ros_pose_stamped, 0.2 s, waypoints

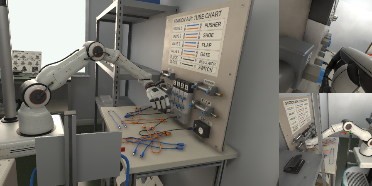R 766 -85 910, 24 -35 -91, -24 -93 30, 0, tips 24 53 154, 26 78 157, 9 65 89, -14 61 79, -31 60 72. Base. Camera 74 -988 1311, 46 85 -24, 88 -46 8
pose: {position: {x: 0.7659, y: -0.0852, z: 0.9096}, orientation: {x: 0.971, y: -0.097, z: 0.138, w: 0.167}}
gripper: {position: 0.0000}
thumb: {thumb_x: 0.0243, thumb_y: 0.0525, thumb_z: 0.1544}
index: {index_x: 0.0260, index_y: 0.0782, index_z: 0.1569}
middle: {middle_x: 0.0091, middle_y: 0.0645, middle_z: 0.0887}
ring: {ring_x: -0.0145, ring_y: 0.0614, ring_z: 0.0788}
little: {little_x: -0.0313, little_y: 0.0596, little_z: 0.0717}
base: {forward: 0.0000, left: 0.0000, turn_left: 0.000}

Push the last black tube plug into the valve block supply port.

pose: {position: {x: 0.7658, y: -0.0851, z: 0.9097}, orientation: {x: 0.971, y: -0.097, z: 0.138, w: 0.167}}
thumb: {thumb_x: 0.0263, thumb_y: 0.0623, thumb_z: 0.1498}
index: {index_x: 0.0279, index_y: 0.0691, index_z: 0.1520}
middle: {middle_x: 0.0091, middle_y: 0.0645, middle_z: 0.0889}
ring: {ring_x: -0.0148, ring_y: 0.0623, ring_z: 0.0782}
little: {little_x: -0.0304, little_y: 0.0592, little_z: 0.0723}
base: {forward: 0.0001, left: 0.0000, turn_left: 0.000}
